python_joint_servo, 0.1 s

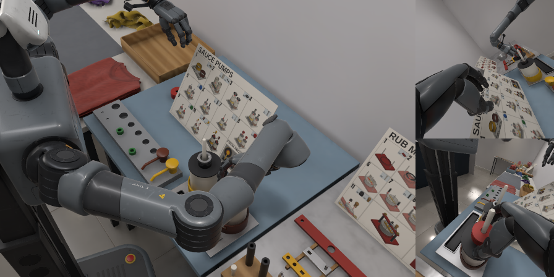R joints 72 60 -74 87 132 -90 -68, 491 -185 1043, -35 -14 -93, -39 92 0, 70, tips 17 4 124, 27 90 125, 6 90 125, -13 40 66. L joints -10 90 23 112 136 -59 -48, 496 315 1204, 18 -32 -93, -46 81 -37, 34, tips 16 -21 124, 26 -72 125, 6 -72 125, -13 -40 66. Torso joints 756. Base. Camera 195 -784 1967, 23 63 -74, 94 -35 0
right.servo_j([1.264, 1.054, -1.289, 1.511, 2.300, -1.564, -1.188])
right.gripper.move(0.070)
right.move_thumb(0.017, 0.004, 0.124)
right.move_index(0.027, 0.090, 0.125)
right.move_middle(0.006, 0.090, 0.125)
right.move_ring(-0.013, 0.040, 0.066)
left.servo_j([-0.177, 1.567, 0.409, 1.958, 2.372, -1.024, -0.838])
left.gripper.move(0.034)
left.move_thumb(0.016, -0.021, 0.124)
left.move_index(0.026, -0.072, 0.125)
left.move_middle(0.006, -0.072, 0.125)
left.move_ring(-0.013, -0.040, 0.066)
torso.move(0.756)
base.move(0.000, 0.000, 0.000)

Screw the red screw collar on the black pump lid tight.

right.gripper.move(0.060)
right.move_thumb(0.017, 0.009, 0.124)
right.move_index(0.027, 0.085, 0.125)
right.move_middle(0.006, 0.085, 0.125)
right.move_ring(-0.013, 0.040, 0.067)
left.servo_j([-0.176, 1.567, 0.408, 1.958, 2.372, -1.024, -0.838])
left.move_thumb(0.017, -0.021, 0.124)
